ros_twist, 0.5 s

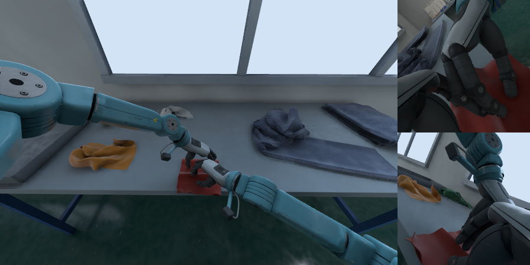R 465 7 25, 19 54 -82, 76 45 47, 20, tips 15 30 124, 21 65 125, 4 65 125. L 527 -4 18, 1 -1 -100, -7 100 -1, 73, tips 15 -3 124, 21 -91 125, 4 -91 125. Base. Head 0 40. Camera 198 0 466, 77 0 -64, 0 -100 0

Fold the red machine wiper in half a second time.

right_twist: {linear: {x: -0.030, y: 0.001, z: -0.001}, angular: {x: 0.00, y: 0.00, z: 0.00}}
right_gripper: {position: 0.022}
right_thumb: {thumb_x: 0.000, thumb_y: -0.002, thumb_z: 0.000}
right_index: {index_x: 0.000, index_y: 0.000, index_z: 0.000}
right_middle: {middle_x: 0.000, middle_y: 0.000, middle_z: 0.000}
left_twist: {linear: {x: 0.000, y: 0.000, z: 0.000}, angular: {x: 0.00, y: 0.00, z: 0.00}}
left_gripper: {position: 0.073}
left_thumb: {thumb_x: 0.002, thumb_y: -0.001, thumb_z: 0.000}
left_index: {index_x: 0.000, index_y: 0.000, index_z: 0.000}
left_middle: {middle_x: 0.001, middle_y: -0.001, middle_z: 0.002}
cmd_vel: {linear: {x: 0.000, y: 0.000}, angular: {z: 0.000}}
head: {pan: 0.00, tilt: 0.00}
